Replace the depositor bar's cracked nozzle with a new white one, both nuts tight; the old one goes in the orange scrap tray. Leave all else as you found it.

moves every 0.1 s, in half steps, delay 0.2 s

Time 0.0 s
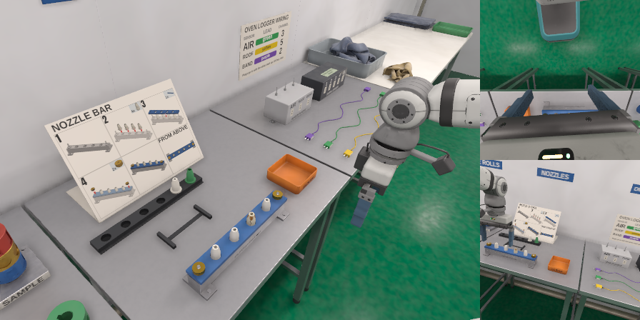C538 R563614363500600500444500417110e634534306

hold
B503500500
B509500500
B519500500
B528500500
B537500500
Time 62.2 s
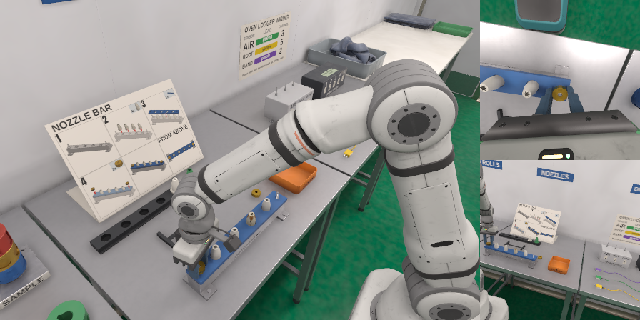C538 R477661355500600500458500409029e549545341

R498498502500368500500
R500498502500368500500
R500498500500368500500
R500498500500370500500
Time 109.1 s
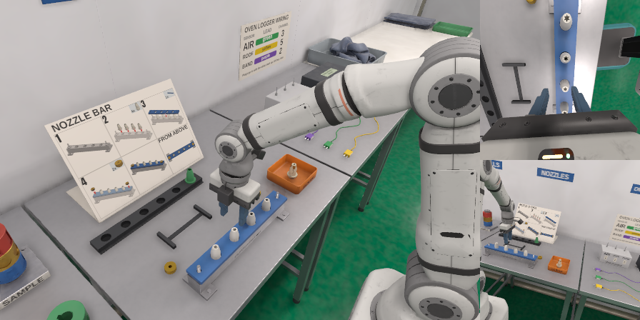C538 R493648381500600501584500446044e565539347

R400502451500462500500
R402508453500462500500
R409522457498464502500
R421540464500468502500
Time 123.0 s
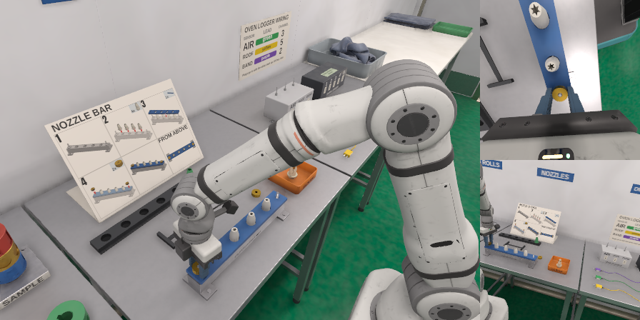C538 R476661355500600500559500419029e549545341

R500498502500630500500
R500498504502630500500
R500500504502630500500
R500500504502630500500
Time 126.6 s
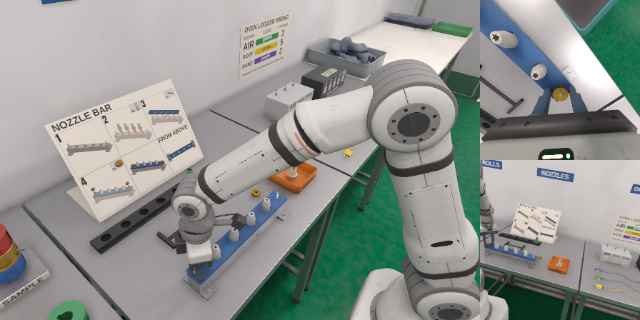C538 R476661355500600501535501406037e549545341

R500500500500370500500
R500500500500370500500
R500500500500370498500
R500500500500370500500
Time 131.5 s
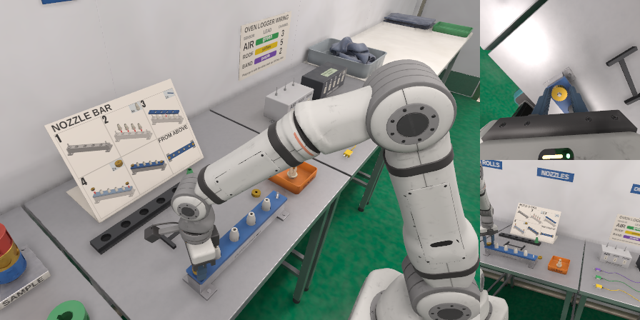C538 R477661355500600500453500588037e549545341

R500498500500370500500
R500498500500370498500
R500500500500372498500
R500500500500370500500
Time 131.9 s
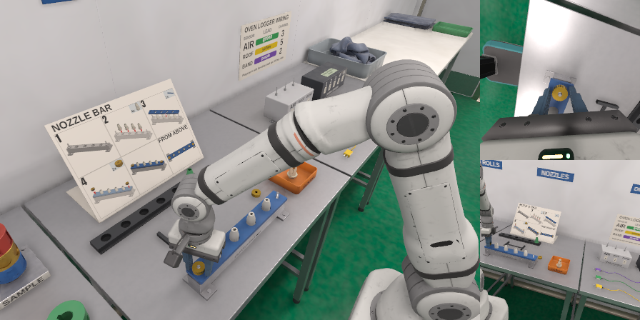C538 R477662355500600500402500519037e549545341

R500500498500370500500
R500500500500370500500
R500500500500370498500
R500500500500370498500
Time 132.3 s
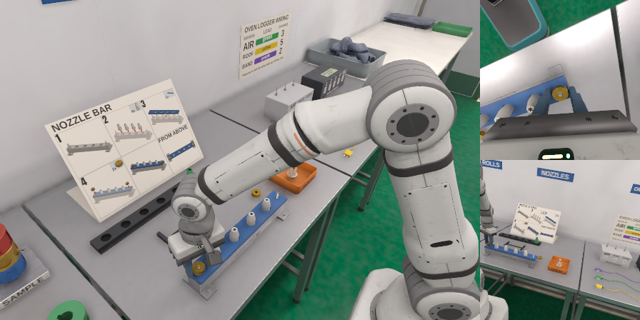C538 R477662355500600501424500435037e549545341

R500500500500372498500
R500500500500372500500
R500500502500370500500
R502500502500370500500
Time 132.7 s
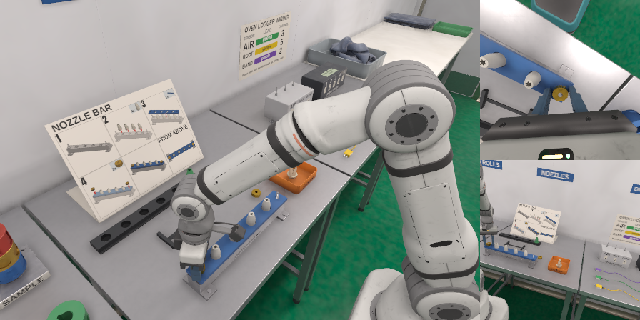C538 R476662355500600501502501400037e548545341

R502500500500370498500
R502498498500370498500
R500498498500370500500
R500498500500370500500
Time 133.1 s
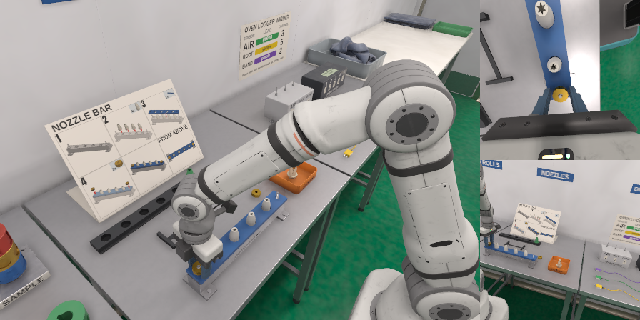C538 R476662355500600501579500439037e548545341

R500500502500370500500
R498500500500370500500
R500500500500372500500
R500500500500372500500
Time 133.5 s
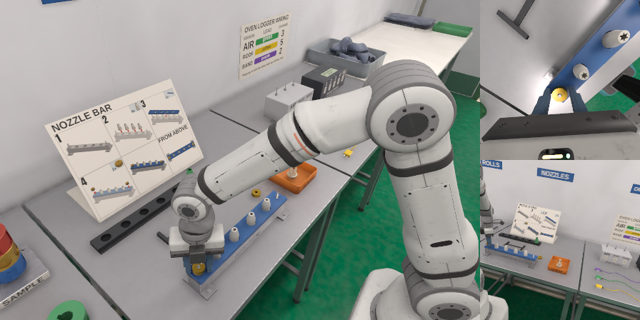C538 R476662355500600501597500524037e548545341

R500500500500378500481
R500500500500420500500
R500498500500466500500
hold
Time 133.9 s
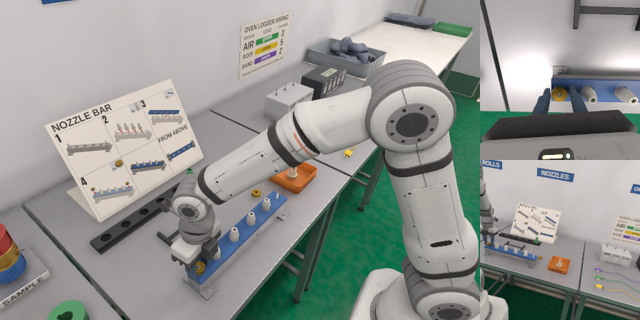C538 R477662354500600500546500589033e548545341

hold
hold
R502498502500550500500
R502500502500600500500
R502500502500630500500
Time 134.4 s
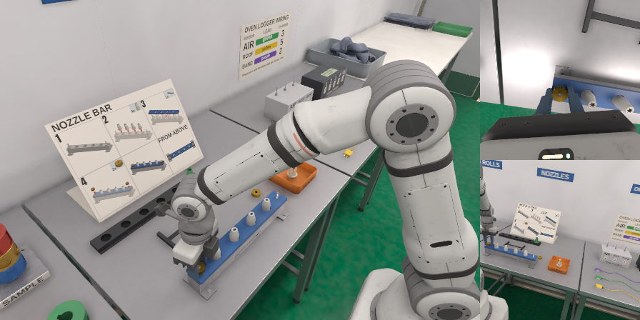C538 R477662354500600500540500592029e548545341

R502500500500632500500
R502500500500632500500
R502500500500630500500
R500500500500630500500
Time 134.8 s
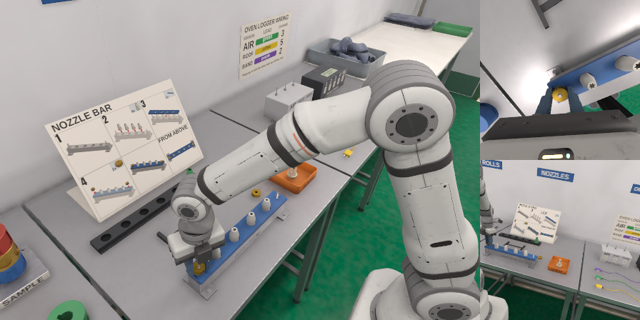C538 R476662354500600501592500539029e548545341

R500498500500630500500
R500498500500630502500
R498498500500630502500
R498498500500630502500
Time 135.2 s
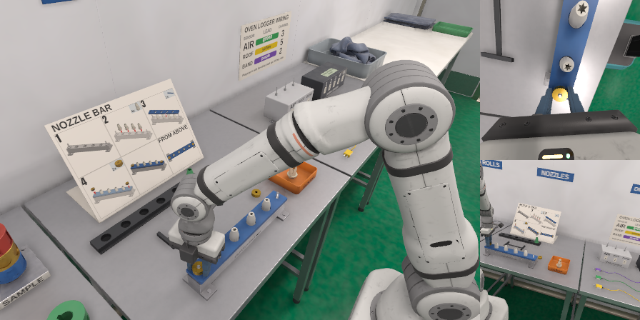C538 R476662355500600500588500452029e548545341

R498498500502630502500
R498498500502630502500
R498498502502630502500
R498498502502630502500
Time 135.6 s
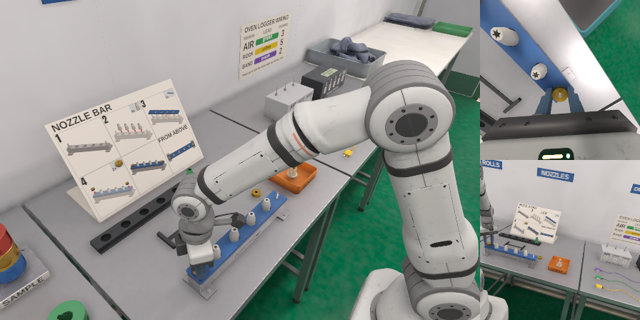C538 R477662355501600500518500402029e548545341

R498500502502630500500
R498498502502630500500
R500498502502630500500
R500498504502630500500
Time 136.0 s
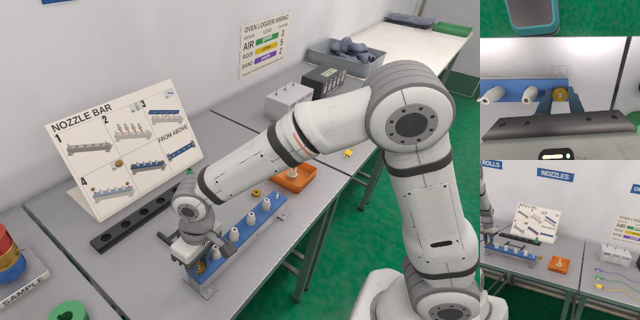C538 R477662355501600500435500424029e548545341

R500500504502630500500
R500500504502630500500
R500500504502628500500
R500500504502628500500
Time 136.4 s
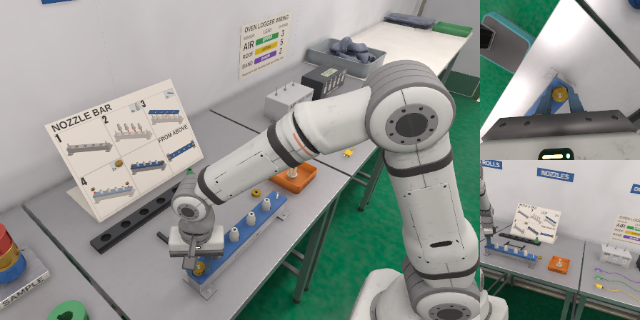C538 R477662354500600499400500504029e548545341

R502500504502630500500
R502500504502630500500
R502500504502622498514
R502500504502580498508
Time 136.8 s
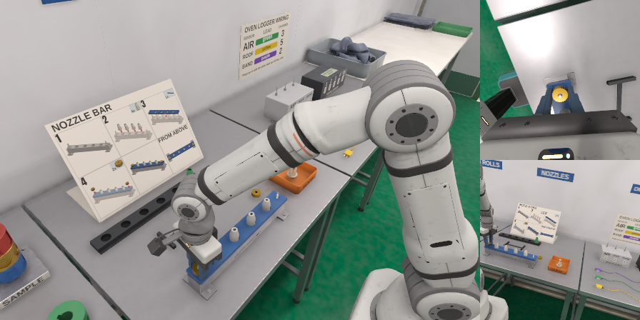C538 R477662354500600500440500580029e548545341

R502500502500534500500
hold
R500498500500492500500
R500500500502452500500
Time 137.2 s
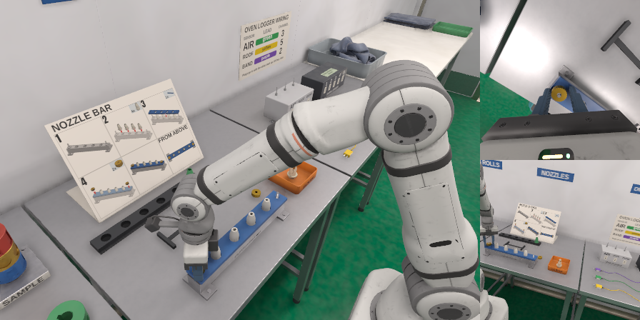C538 R477662355500600500493500600037e548546341

R500500500500408500500
R502500500500382500500
R502498502500378498500
R500500500500376500500
